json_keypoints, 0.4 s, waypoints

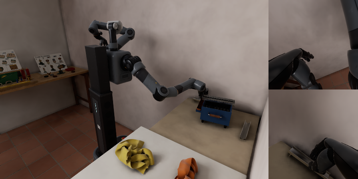R 624 -485 827, 27 5 -96, 95 17 27, 11, tips 16 33 123, 25 61 125, 6 61 125, -13 40 66. L 142 355 1238, 0 1 -100, -92 -38 0, 96, tips 17 13 122, 29 -106 123, 6 -107 125, -18 -107 121. Base. Camera -605 -1108 1424, 56 74 -37, 79 -62 -4
{"right": {"points": [591.7, -490.8, 943.0, 608.7, -487.2, 823.3, 638.3, -482.0, 831.7], "thumb": [16.2, 33.1, 123.1], "index": [24.7, 60.6, 124.6], "middle": [5.6, 61.1, 124.6], "ring": [-13.1, 40.1, 66.3]}, "left": {"points": [142.7, 353.7, 1357.9, 88.8, 332.9, 1237.7, 195.9, 377.5, 1238.0], "thumb": [16.8, 12.7, 121.9], "index": [29.1, -106.0, 123.5], "middle": [5.6, -106.9, 124.6], "ring": [-18.0, -107.0, 121.0]}, "base": [0.0, 0.0, 0.000]}

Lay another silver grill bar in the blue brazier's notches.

{"right": {"points": [594.3, -491.6, 907.9, 611.4, -487.7, 788.2, 640.7, -482.3, 796.6], "thumb": [16.2, 32.9, 123.1], "index": [24.4, 60.8, 124.6], "middle": [5.6, 60.3, 124.5], "ring": [-13.4, 40.8, 66.0]}, "left": {"points": [142.8, 353.5, 1357.9, 88.9, 332.7, 1237.8, 196.0, 377.3, 1238.0], "thumb": [16.9, 12.6, 122.0]}}
